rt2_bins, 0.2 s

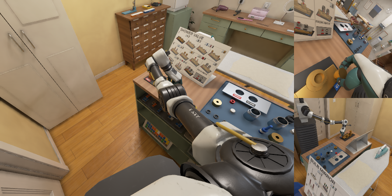R 520 -449 72, 1 -1 -100, -73 -68 0, 27, tips 15 25 124, 25 66 125, 7 68 125, -10 43 56, -22 42 51. Base. Head -25 50. Camera 67 -38 642, 57 -27 -77, -42 -91 0

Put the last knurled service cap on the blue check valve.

0 128 128 127 127 129 129 221 127 118 132 129 133 130 128 134 131 128 128 128 128 128 128 128 128 128 128 128
